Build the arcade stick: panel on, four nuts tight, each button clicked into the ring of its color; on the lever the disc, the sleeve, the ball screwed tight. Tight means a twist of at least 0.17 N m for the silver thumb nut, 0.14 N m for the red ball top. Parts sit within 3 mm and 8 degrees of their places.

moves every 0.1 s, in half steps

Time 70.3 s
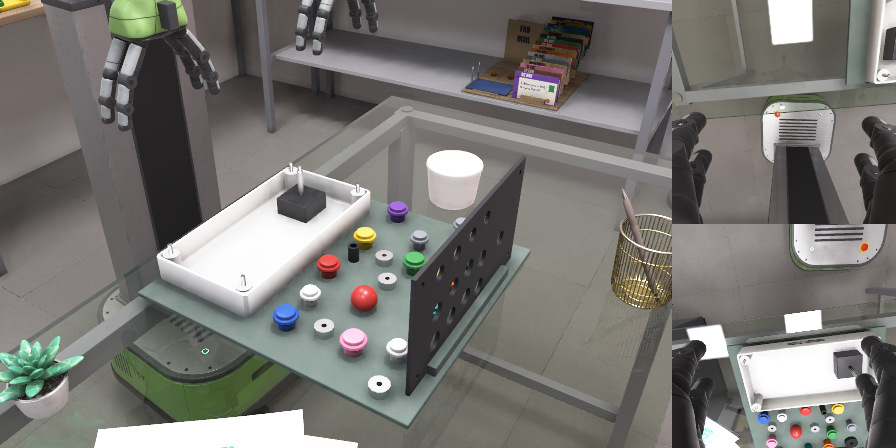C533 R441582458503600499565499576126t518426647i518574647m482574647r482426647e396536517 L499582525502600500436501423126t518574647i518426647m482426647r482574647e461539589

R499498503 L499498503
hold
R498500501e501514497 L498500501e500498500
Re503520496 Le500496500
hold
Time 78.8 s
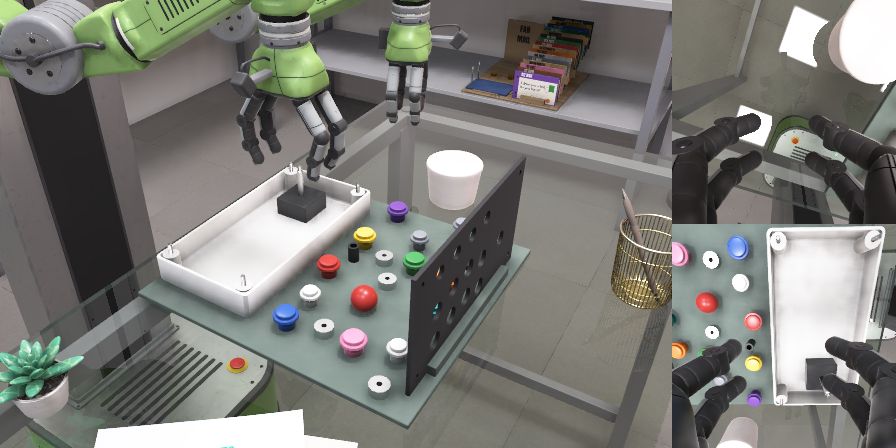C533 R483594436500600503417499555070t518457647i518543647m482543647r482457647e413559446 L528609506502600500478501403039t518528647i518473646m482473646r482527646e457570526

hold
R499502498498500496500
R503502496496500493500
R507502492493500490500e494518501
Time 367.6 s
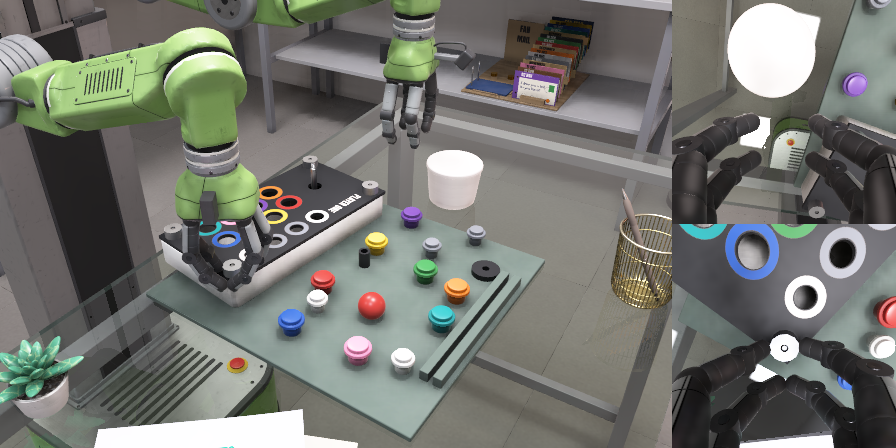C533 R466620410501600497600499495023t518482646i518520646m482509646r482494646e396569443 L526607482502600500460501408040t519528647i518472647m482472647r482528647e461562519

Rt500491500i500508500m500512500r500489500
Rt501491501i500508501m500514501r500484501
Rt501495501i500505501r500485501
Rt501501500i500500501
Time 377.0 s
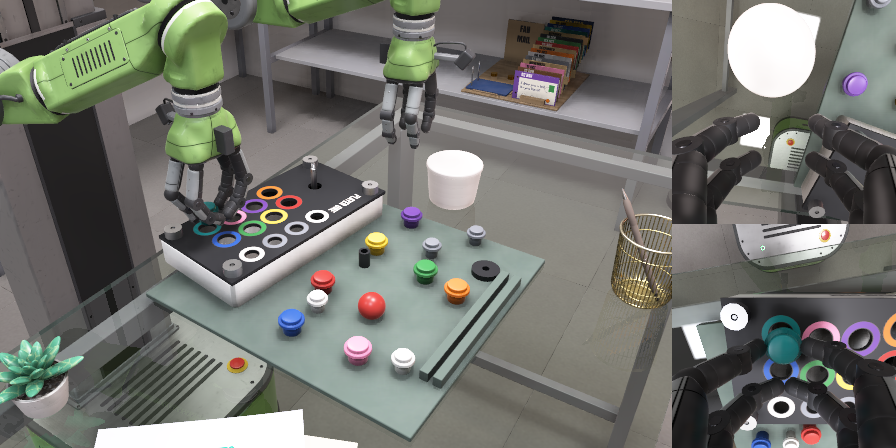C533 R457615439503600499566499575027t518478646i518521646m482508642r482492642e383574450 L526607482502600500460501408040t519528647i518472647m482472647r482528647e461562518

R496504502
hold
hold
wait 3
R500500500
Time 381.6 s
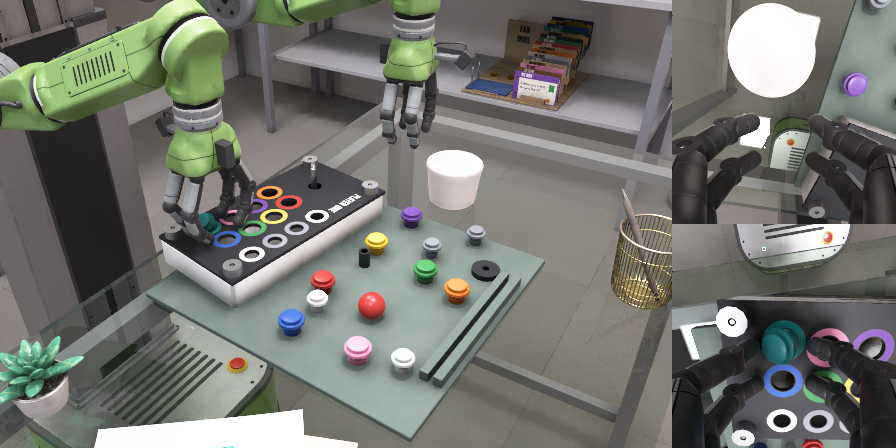C533 R457619439502600499566499576039t518472647i518527647m482527647r482473647e383576450 L526607482502600500460501408040t519528647i518472647m482472647r482528647e461562519

R497472504501492497500
R495464503504484495500
R494470501510464488500
R491482500513442482500
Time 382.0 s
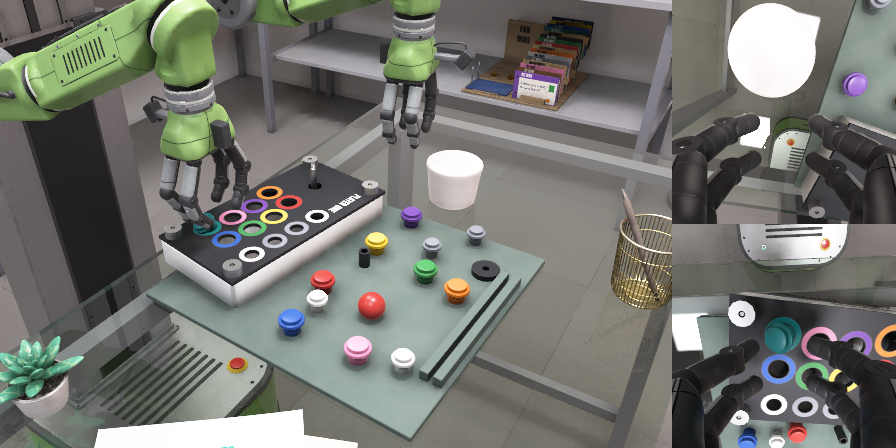C533 R456613439507600504553493584039t518472647i518527647m482527647r482473646e381574450 L526607482502600500460501408040t519528647i518472647m482472647r482528647e461562519

R487490500512428476500
R487492500512422471500
R487492500510422468500
R487494500505424463500
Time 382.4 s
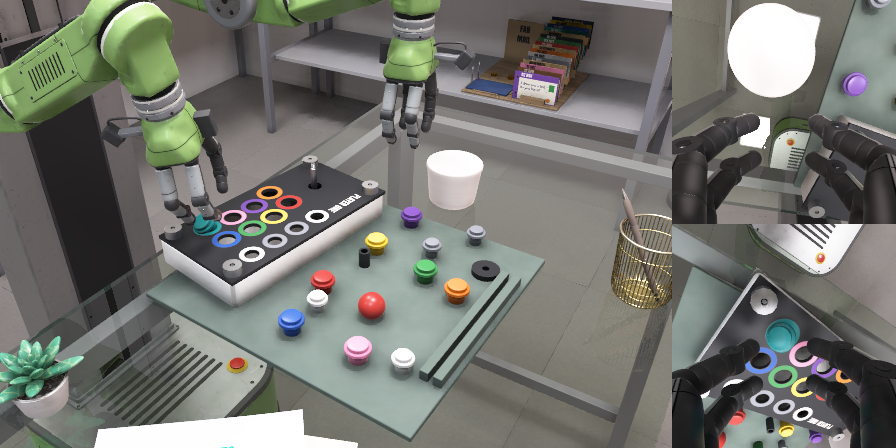C533 R453610440521595521496479598039t518472647i518527647m482527647r482472646e375579452 L526607482502600500460501408040t519528647i518472647m482472647r482528647e461562519

R487496500502424461500e484534517 Le500498500
R487498500499428460500
R488500499497436461500
R494502501497448465500
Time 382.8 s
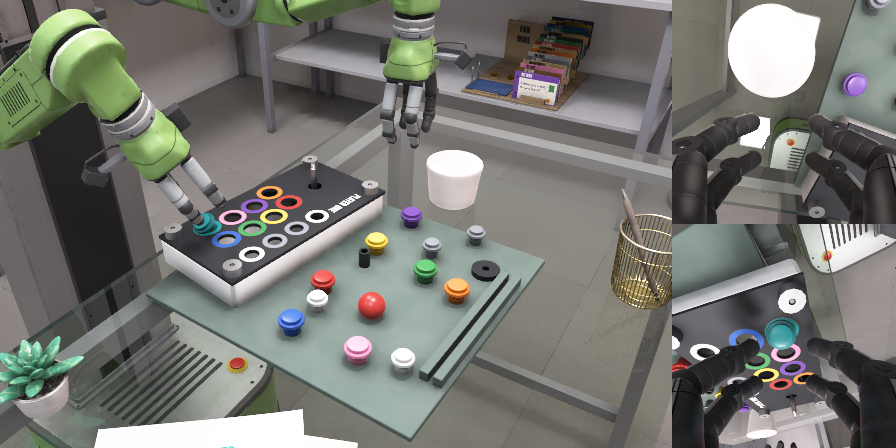C533 R450610440534587536442489581039t518472647i518527647m482527647r482472646e372586456 L526607482502600500460501408040t519528647i518472647m482472647r482528647e461562519

R498512505497466477500
R504518507498482488500
R504520507499492494500
R504516507
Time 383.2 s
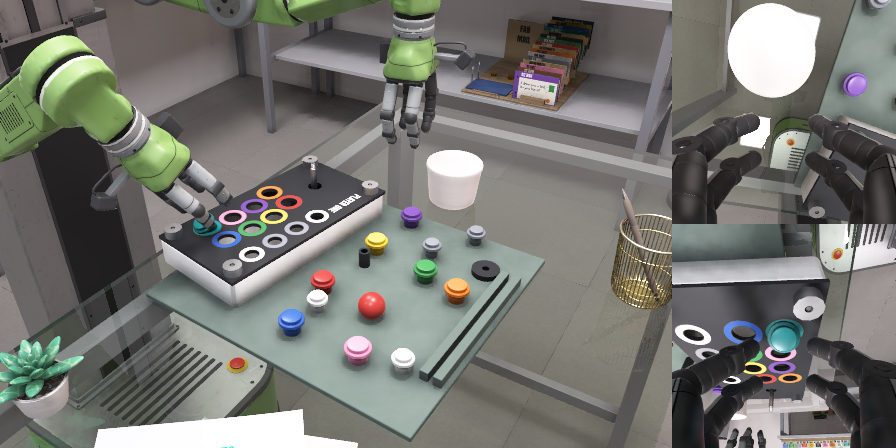C533 R451613441538583542428498569039t518472647i518527647m482527647r482472646e371589457 L526607482502600500460501408040t519528647i518472647m482472647r482528647e461562519

hold
R498502501
hold
hold
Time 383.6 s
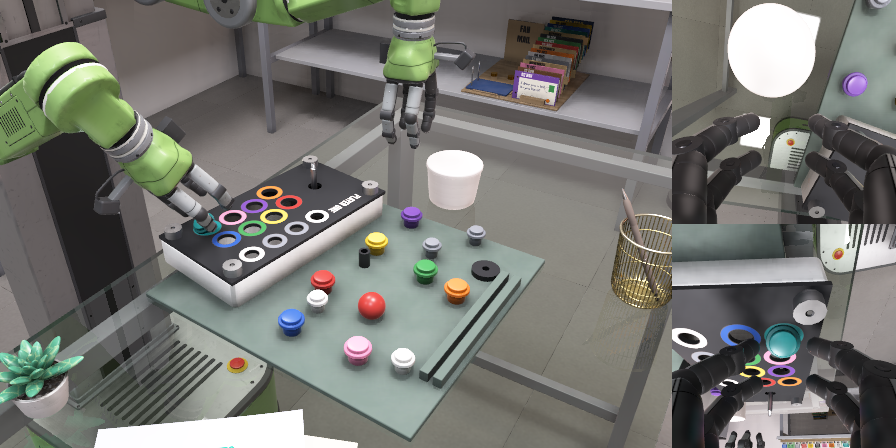C533 R451615441538583541428498569039t518472647i518527647m482527647r482472646e371589458 L526607482502600500460501408040t519528647i518472647m482472647r482528647e461562519

R502506504e496490502
R506512506
R505514509
R504512507
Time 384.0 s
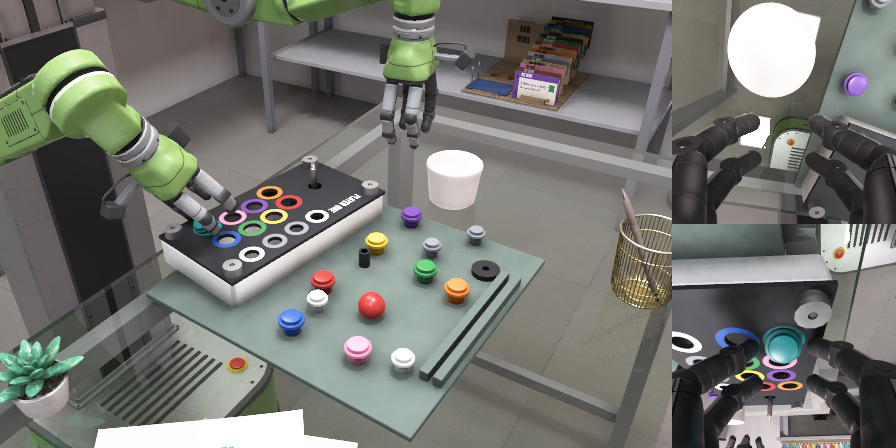C533 R452617442538583542428498569039t518472647i518527647m482527647r482472646e370589458 L526607482502600500460501408040t519528647i518472647m482472647r482528647e461561519

R502506504
hold
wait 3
R498500501t500503500i500496500m500497500r500503500
Rt500509500i500491500m500491500r500508500
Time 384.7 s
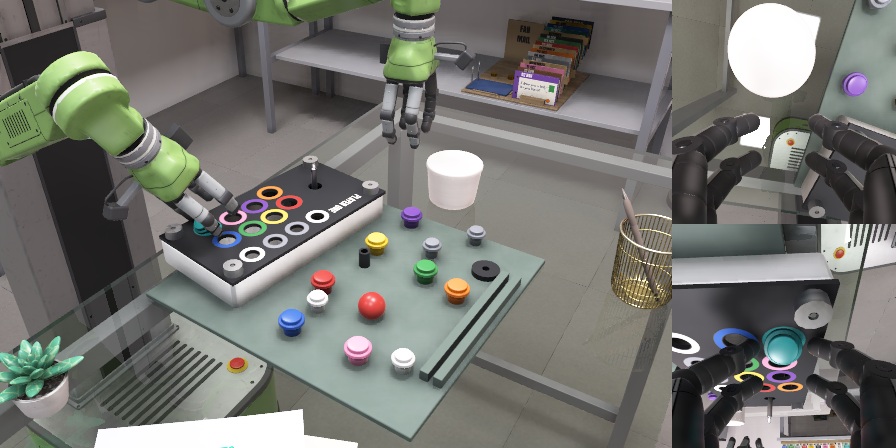C533 R453618442538583541428498569038t518473647i518527647m482527647r482473646e370589458 L526607482502600500460501408040t519528647i518472647m482472647r482528647e461561519

Rt500504500i500497500m500498500r500502500
Rt500505498i500493498m500493498r500507498
Rt500508497i500487496m500488496r500512496
Rt500511497i500485496m500485496r500514496
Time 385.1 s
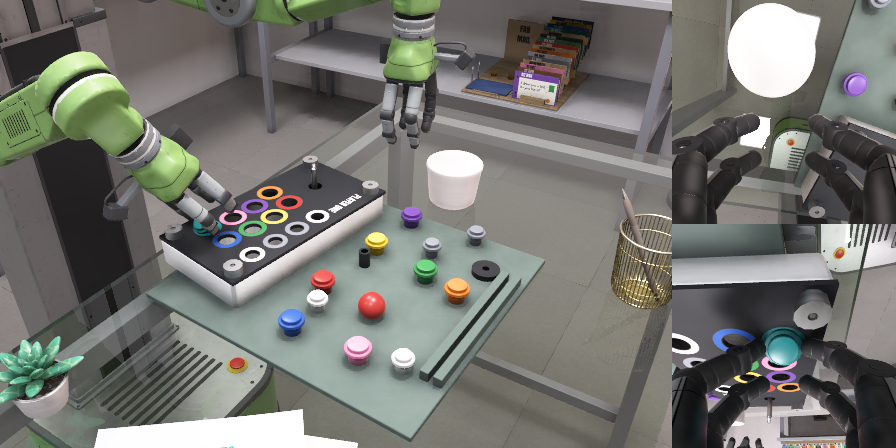C533 R453618443538583541428498569026t518479646i518521646m482518645r482481645e370589458 L526607482502600500460501408040t519528647i518472647m482472647r482528647e461561519

Rt500509498
Rt500508498
Ri500488496
Rt500509497i500487496m500498499r500503500
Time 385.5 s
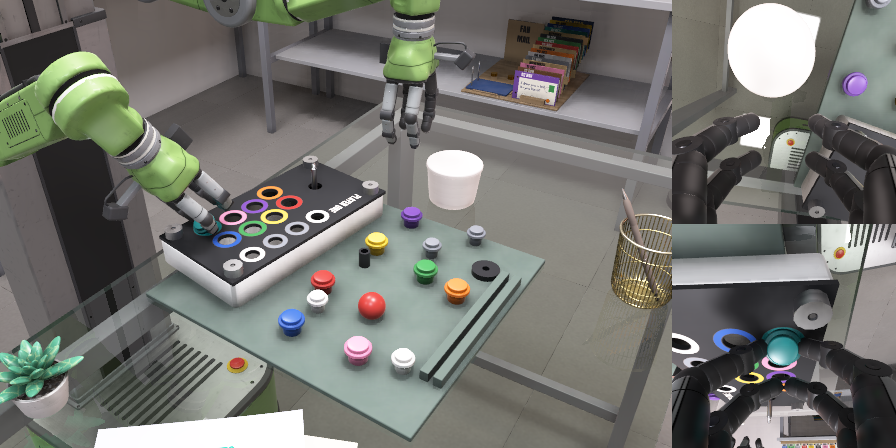C533 R453618443538583541428498569022t518481646i518518646m482508642r482491642e370589458 L526607482502600500460501408040t519528647i518472647m482472647r482528647e461561519

hold
Rt500507498i500491497m500499500r500501500
Rt500502499i500498499m500500501r500499499
Rt500499500i500501500m500501500r500498500
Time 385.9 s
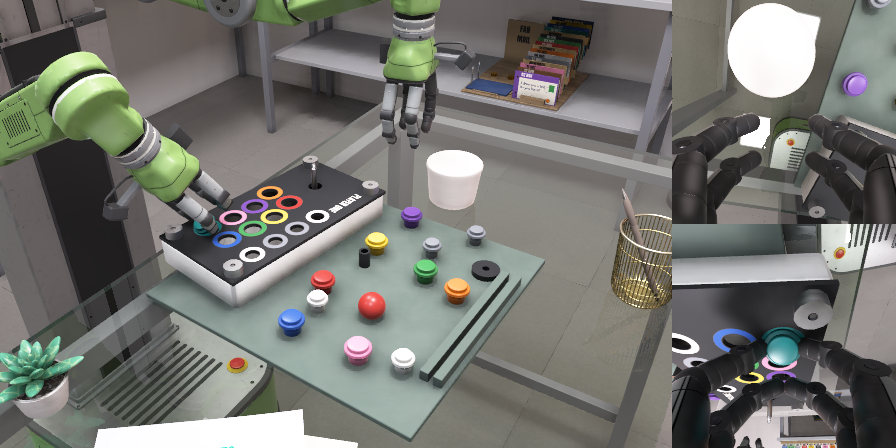C533 R453618443538583541428498569022t518481646i518518646m482507642r482492642e370589458 L526607482502600500460501408040t519528647i518472647m482472647r482528647e461561519

Rt500498500i500502500m500502500r500497500
Rt500497500i500502500m500503500r500497501
Rt500497500i500503500m500505501r500495501
Rt500495500i500506500m500513502r500489502
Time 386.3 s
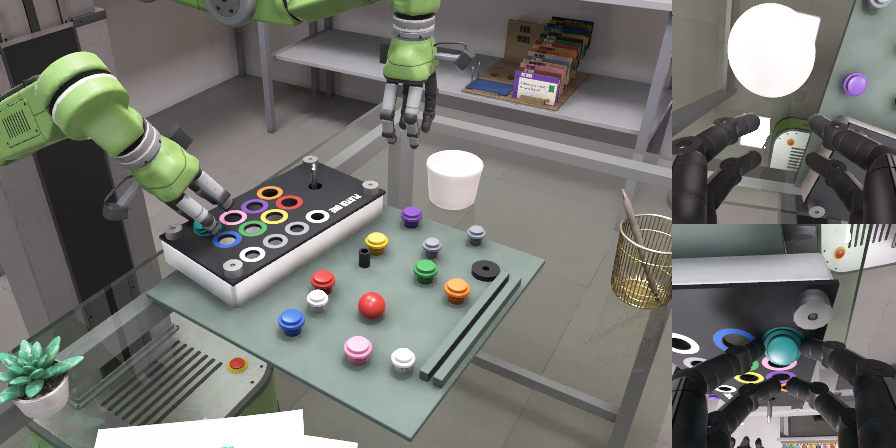C533 R453618443538583541428498569028t518477646i518521646m482510643r482489643e370589458 L526607482502600500460501408040t519528647i518472647m482472647r482528647e461561519

Rt500497500m500514503r500488503
Rt500498500i500504501m500512503r500489503
Rm500507502r500493502
Rm500504501r500496501
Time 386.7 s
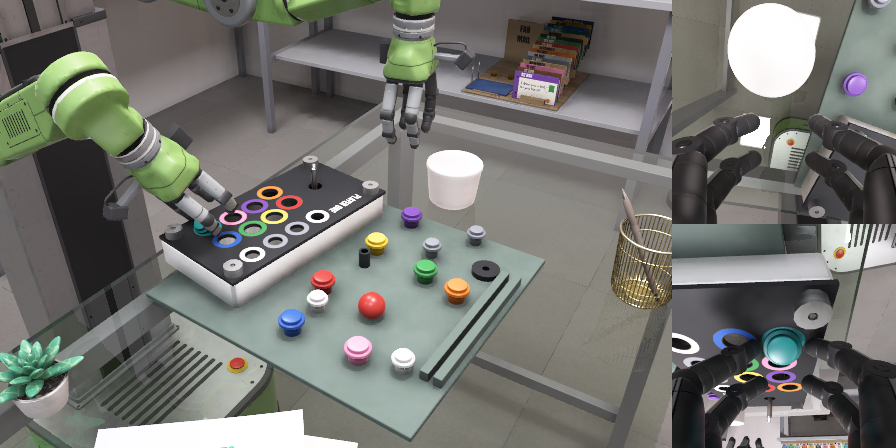C533 R453618443538583541428498569036t518474646i518526646m482524646r482476646e370589458 L526607482502600500460501408040t519528647i518472647m482472647r482528647e461561519

R499502503
R500504504
Rm500501500r500499500
hold
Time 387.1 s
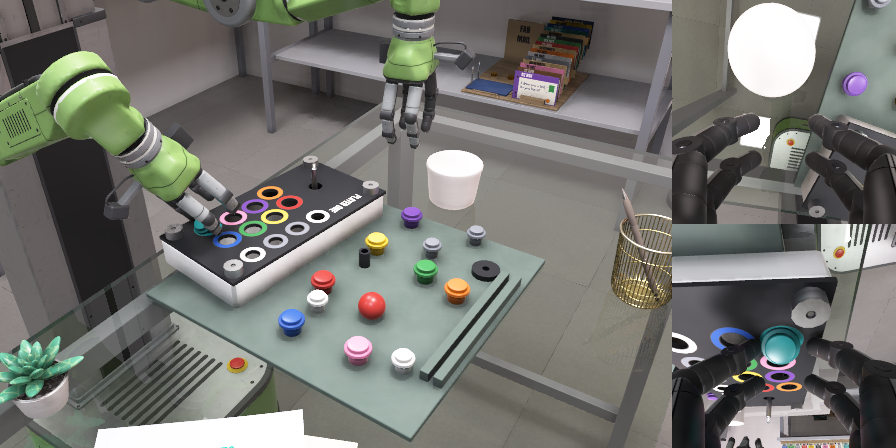C533 R453618443538583542428498569037t518474646i518527646m482526646r482475646e370589458 L526607482502600500460501408040t519528647i518472647m482472647r482528647e461561519

hold
hold
Ri500499500m500499500
Rt500506500i500493500m500494500r500506500
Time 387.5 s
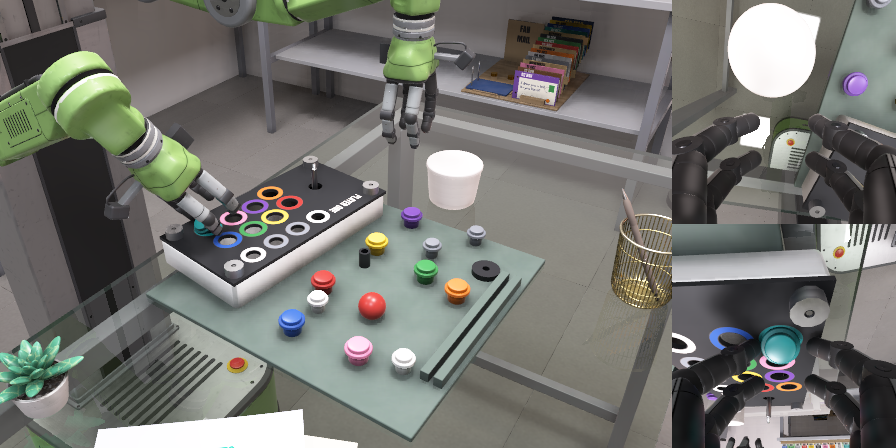C533 R453618443538583542428498569037t518474646i518527646m482526646r482474646e370589458 L526607482502600500460501408040t519528647i518472647m482472647r482528647e461561519

Rt500508500i500492500m500493500r500507500
Rt500503499i500495499m500495499r500505499
Rt500507498i500489497m500490497r500510497
Rt500509497i500486496m500487496r500513496
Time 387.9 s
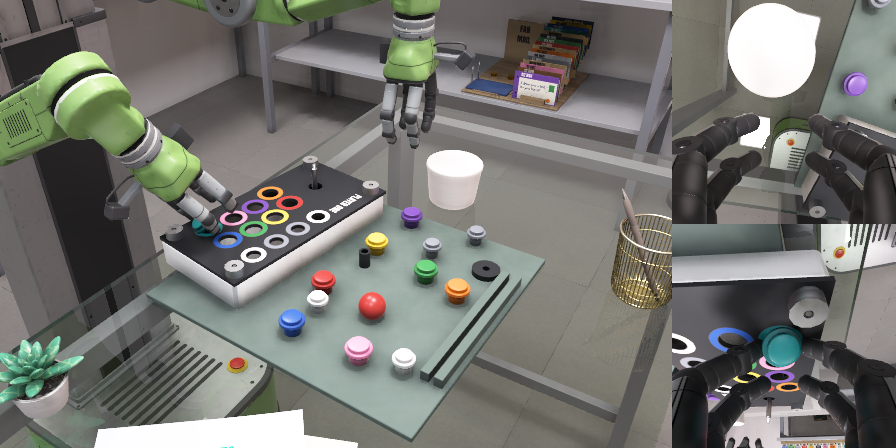C533 R453618443538583541428498569025t518479646i518520645m482519645r482481645e370589458 L526607482502600500460501408040t519528647i518472647m482472647r482528647e461561519

hold
Rt500504500i500495499m500497500r500503500
Rt500503500i500496500m500499501r500500501
Rt500504500i500495499r500500501
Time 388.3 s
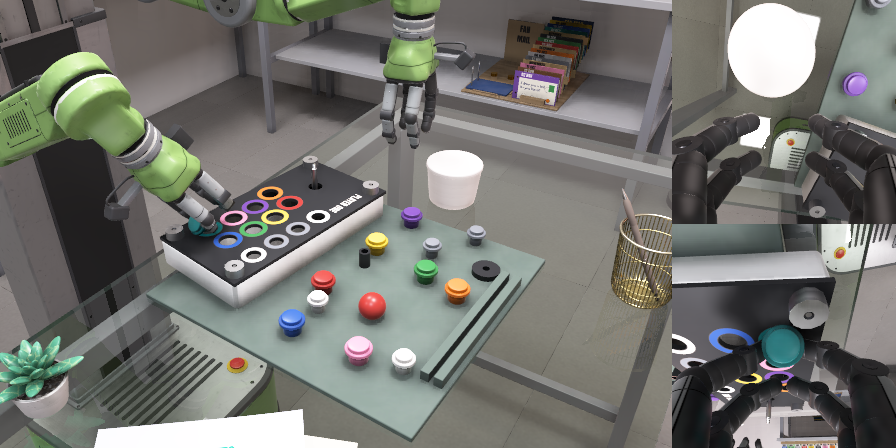C533 R453618443538583541428499569015t518484645i518515645m482510644r482490643e370589458 L526607482502600500460501408040t519528647i518472647m482472647r482528647e461561519

Rt500505499i500493498m500497499r500502500
Rt500506499i500492498m500496499r500504499
Rt500504499i500494499m500499500r500501500
R498508501t501504499i500493498r500501500
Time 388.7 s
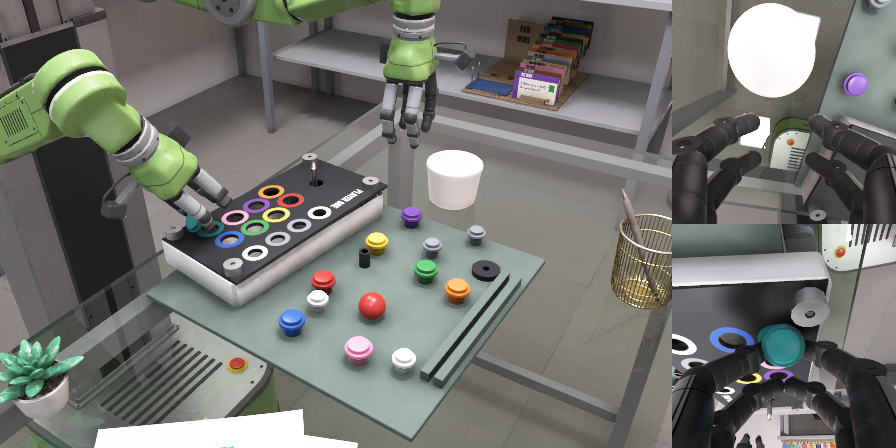C533 R453618443538582542428499569012t518486646i518514645m482507643r482492643e369589458 L526607482502600500460501408040t519528647i518472647m482472647r482528647e461561519

Ri500494498
Rt500505499i500492498m500499500r500501500
hold
Rr500501500
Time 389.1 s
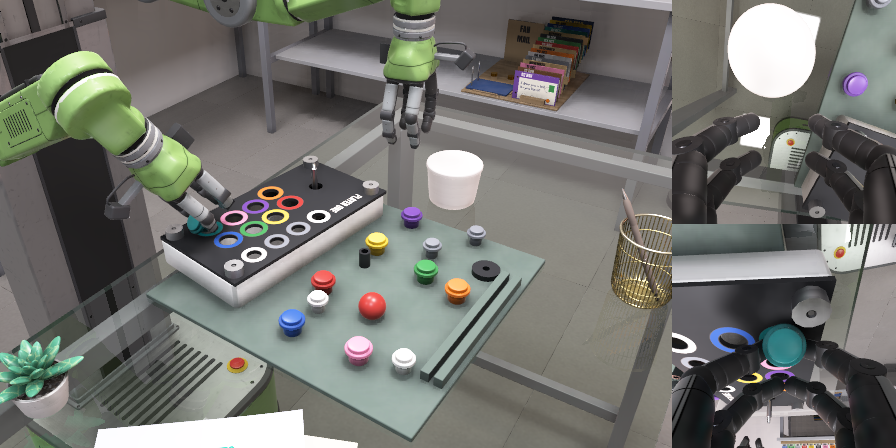C533 R453618443538583541428498569014t518485646i518515646m482508644r482492644e370589457 L526607482502600500460501408040t519528647i518472647m482472647r482528647e461561519

Rt500506498i500491497m500498500r500502500
Rt500505498i500493498m500500501r500500501
Rt500504499i500495499m500502501r500498501
Rt500503499m500503501r500497501
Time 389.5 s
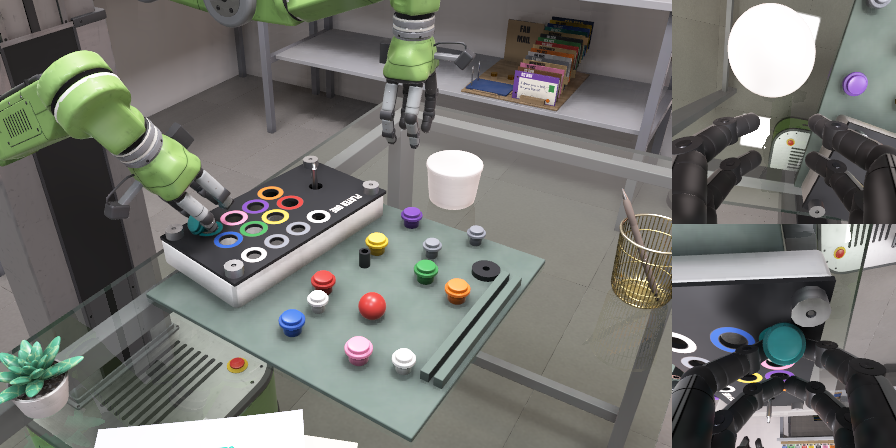C533 R453618443538583541428498569014t518485646i518515646m482508645r482492645e370589457 L526607482502600500460501408040t519528647i518472647m482472647r482528647e461561519

R498500501t500503500i500496499m500503501r500497501
Rt500503499i500497499r500497501
Rt500503499m500502501
hold
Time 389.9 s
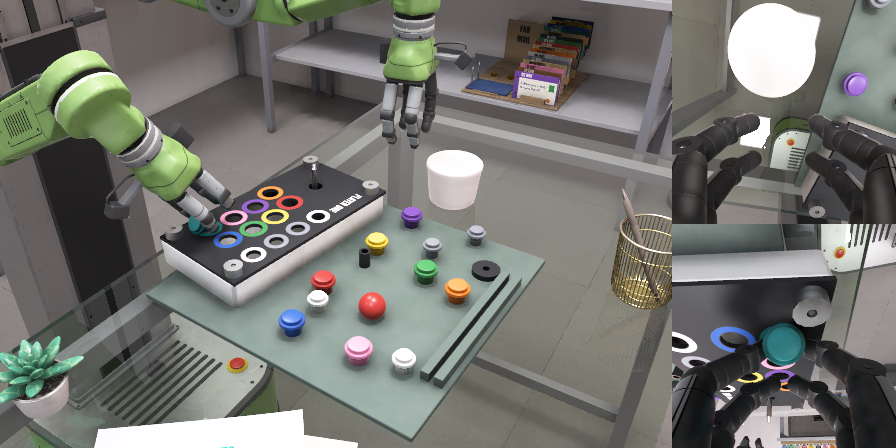C533 R453618443538583541428498569015t518484647i518516647m482511646r482489646e370589458 L526607482502600500460501408040t519528647i518472647m482472647r482528647e461561519

hold
Rm500501500r500499500
Rt500503499
Ri500497500m500501500
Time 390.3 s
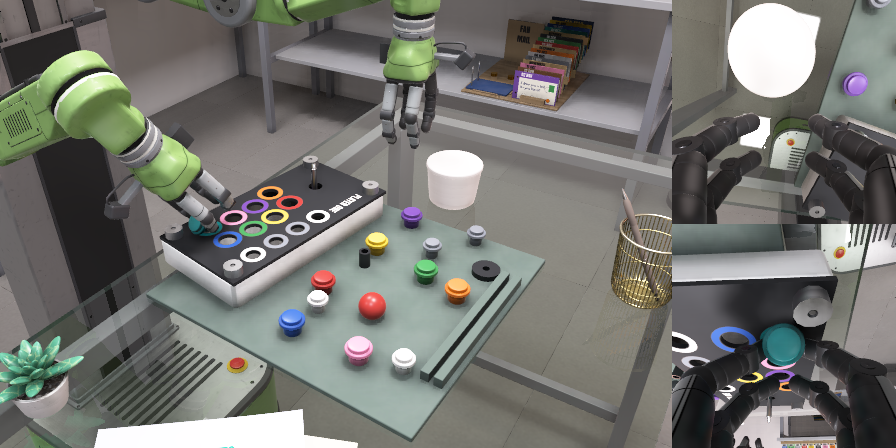C533 R453618443538583541428498569016t518484647i518516646m482512646r482488646e370589458 L526607482502600500460501408040t519528647i518472647m482472647r482528647e461561519

Rr500499501
Rt500501500i500499500m500503501r500497501
Rm500503500
hold
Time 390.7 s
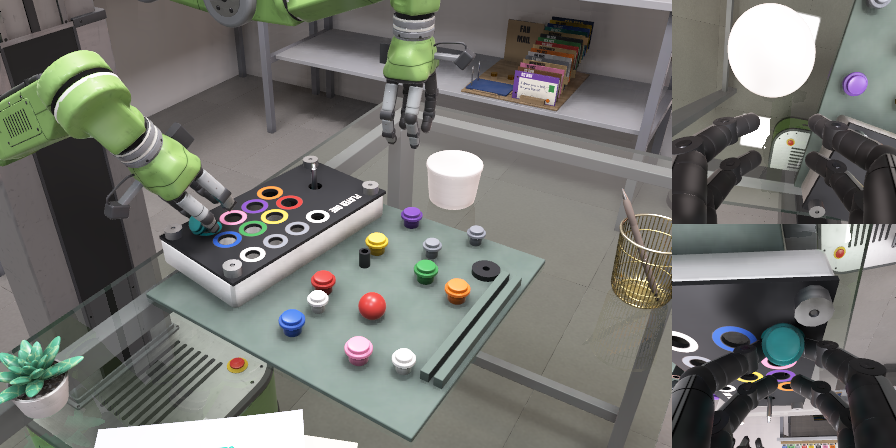C533 R453618443538583541428498569017t518483647i518516647m482514646r482486647e370589458 L526607482502600500460501408040t519528647i518472647m482472647r482528647e461561519

hold
hold
hold
hold
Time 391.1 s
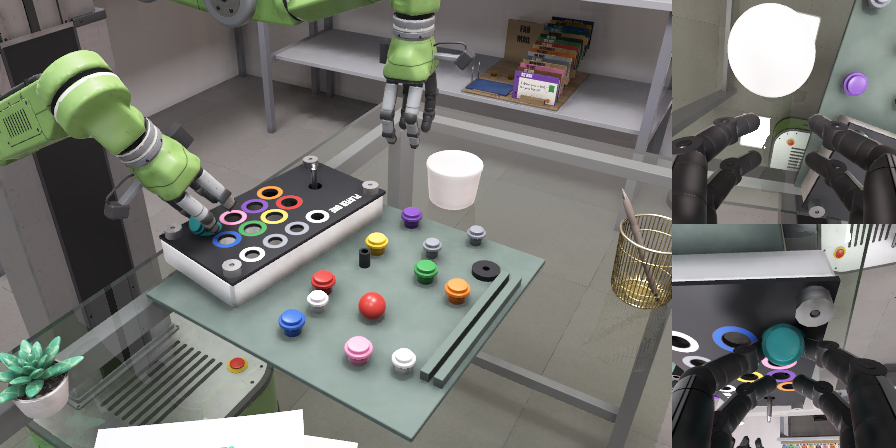C533 R453618443538583541428498569018t518483647i518517647m482515646r482485647e370589458 L526607482502600500460501408040t519528647i518472647m482472647r482528647e461561519

hold
hold
hold
hold
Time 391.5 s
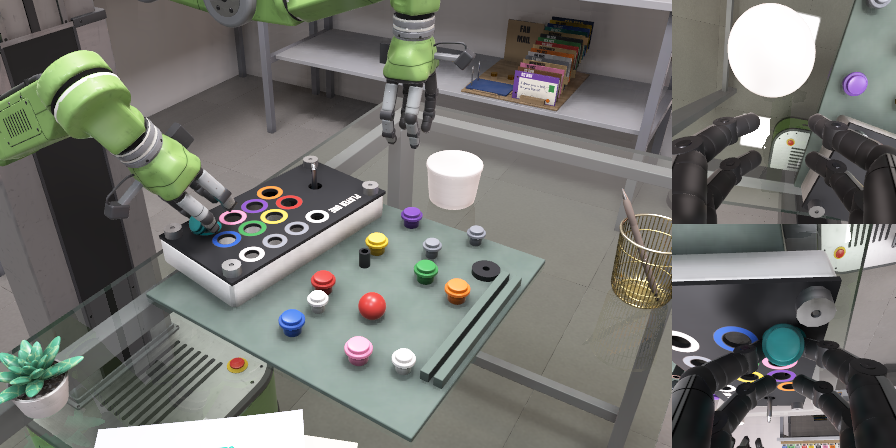C533 R453618443538583541428498569018t518483647i518517647m482515646r482485647e370589458 L526607482502600500460501408040t519528647i518472647m482472647r482528647e461561519

hold
hold
hold
hold
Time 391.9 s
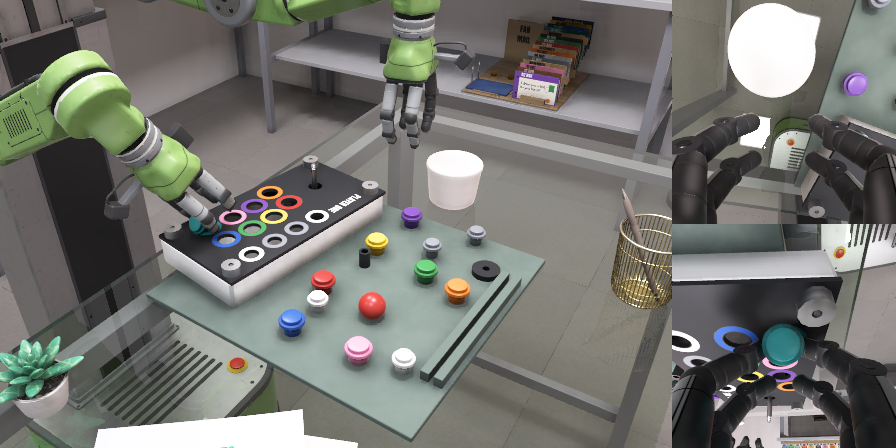C533 R453618443538583541428498569018t518483647i518517647m482515646r482485647e370589458 L526607482502600500460501408040t519528647i518472647m482472647r482528647e461561519

hold
hold
hold
hold
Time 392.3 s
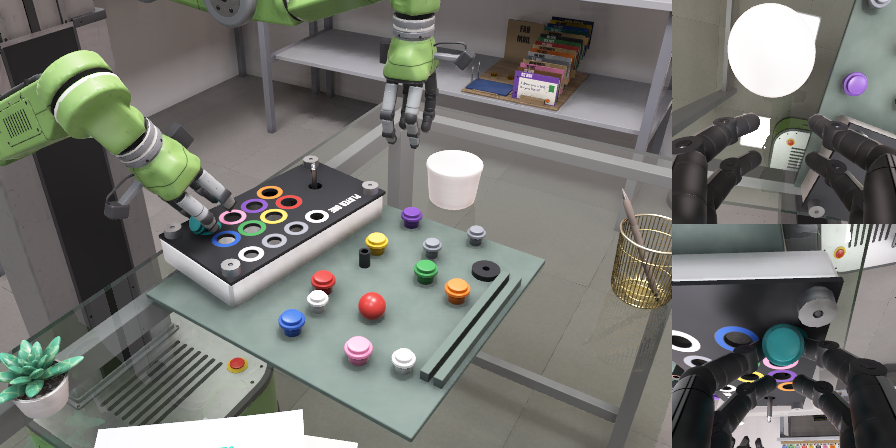C533 R453618443538583541428498569018t518483647i518517647m482515646r482485647e370589458 L526607482502600500460501408040t519528647i518472647m482472647r482528647e461561519

hold
hold
hold
hold
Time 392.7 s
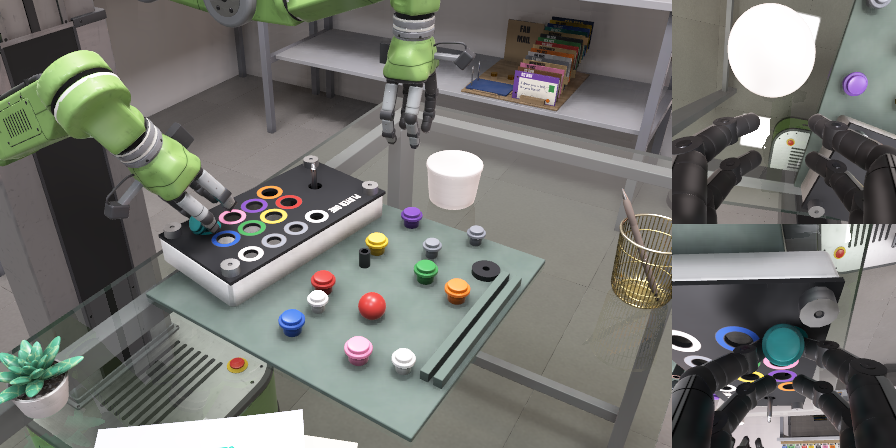C533 R453618443538583541428498569018t518483647i518517647m482515646r482485647e370589458 L526607482502600500460501408040t519528647i518472647m482472647r482528647e461561519

hold
hold
hold
hold
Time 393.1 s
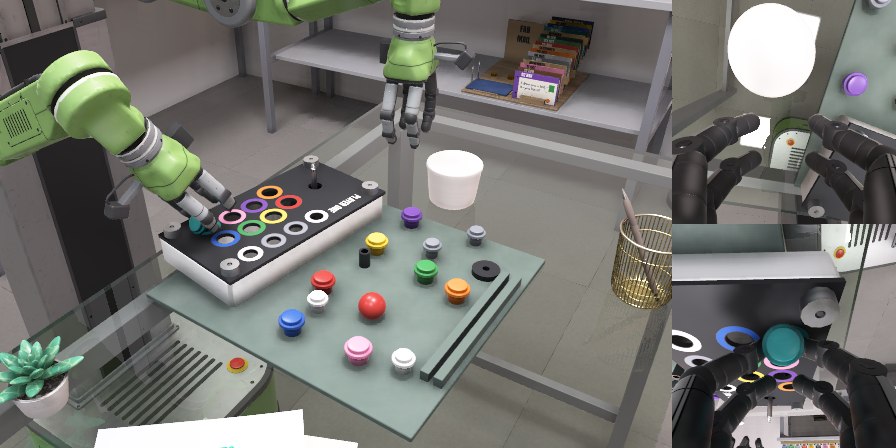C533 R453618443538583541428498569018t518483647i518517647m482515646r482485647e370589458 L526607482502600500460501408040t519528647i518472647m482472647r482528647e461561519

hold
hold
hold
hold
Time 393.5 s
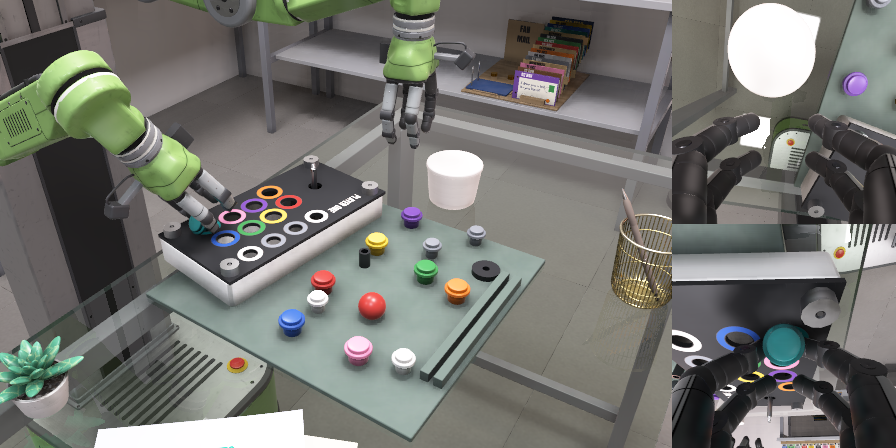C533 R453618443538583541428498569018t518483647i518517647m482515646r482485647e370589458 L526607482502600500460501408040t519528647i518472647m482472647r482528647e461561519

hold
hold
hold
hold
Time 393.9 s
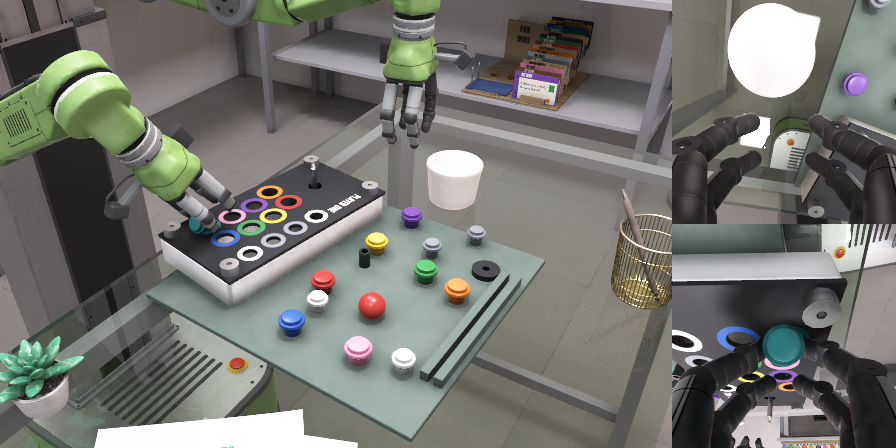C533 R453618443538583541428499569018t518483647i518517647m482515646r482485647e370589458 L526607482502600500460501408040t519528647i518472647m482472647r482528647e461561519

R498496501
R498492501
R501486502
R501482502t501503499i500497499m500498500r500502500
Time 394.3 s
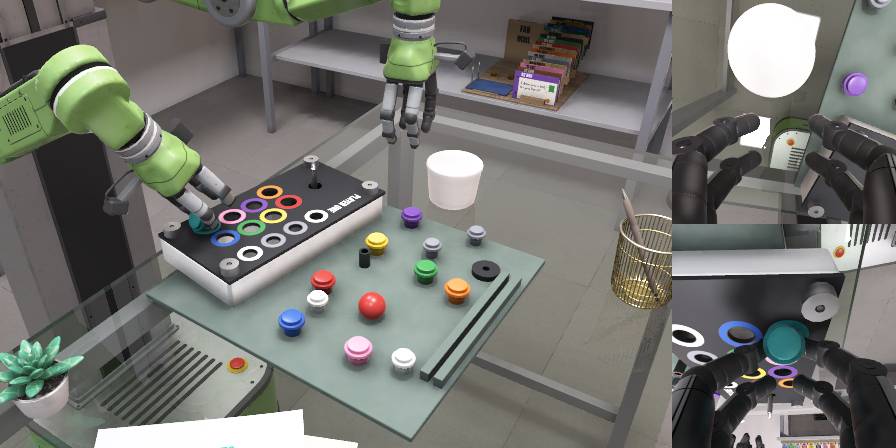C533 R453616443538583541428498569018t518483647i518517647m482515646r482485647e370589457 L526607482502600500460501408040t519528647i518472647m482472647r482528647e461561519

R498482501
R498482501i500496499
R498488501t500503499
hold
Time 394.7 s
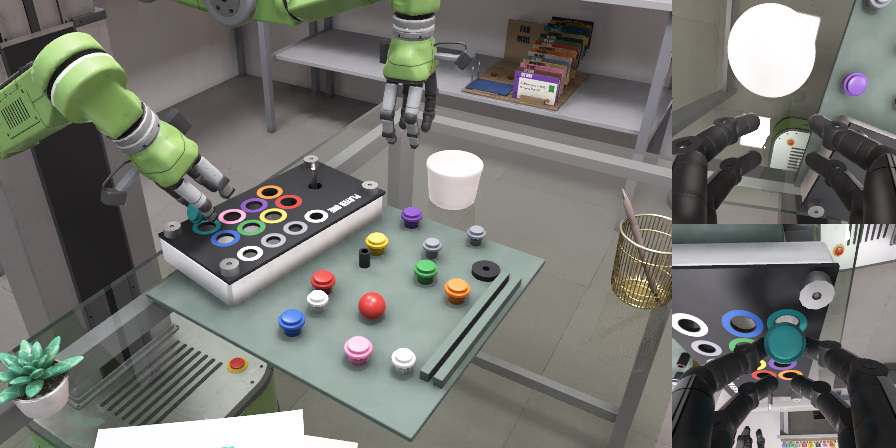C533 R453613443538583541428499569020t519483647i518519648m482513646r482487647e371588457 L526607482502600500460501408040t519528647i518472647m482472647r482528647e461561519

hold
R498492501
R502486499
R512486493500506504500
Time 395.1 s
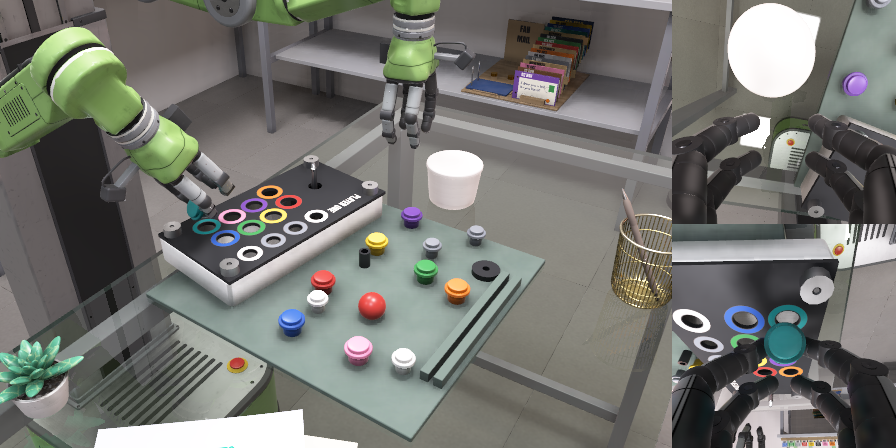C533 R454611443538583541428498570020t519483647i518519648m482513646r482487647e371587457 L526607482502600500460501408040t519528647i518472647m482472647r482528647e461561519

R526488486501514511500
R540492477501522515500
R549494469501528520500
R558498465502534521500
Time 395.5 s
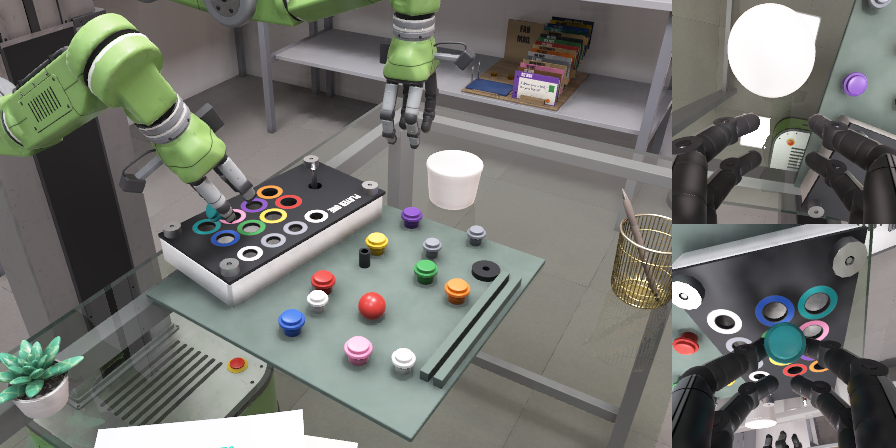C533 R464610437533587536443488581020t519483647i518519648m482513646r482487647e381585450 L526607482502600500460501408040t519528647i518472647m482472647r482528647e461561519

R564500463501538522500
R566502463501538522500
R564502463501540522500
R566502463498540522500
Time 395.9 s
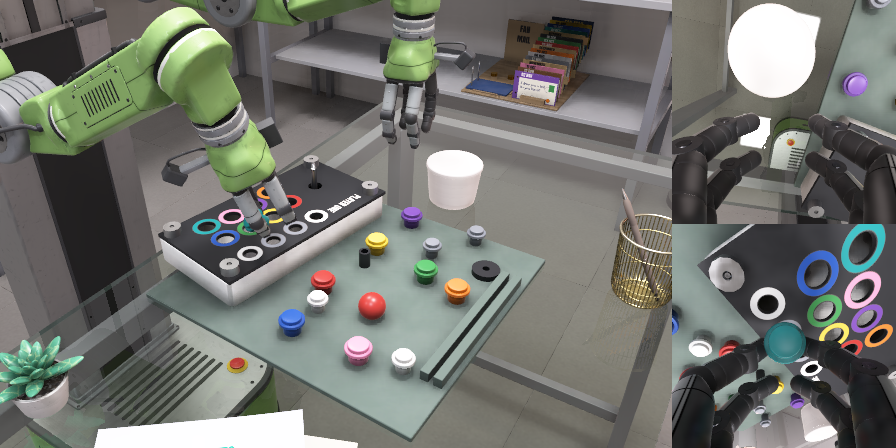C533 R478611429526592528472479594020t519483647i518519648m482513646r482487647e397581442 L526607482502600500460501408040t519528647i518472647m482472647r482528647e461561519

R569504459497540520500
R569506459496542518500
R570510461493542517500
R568510462493540517500
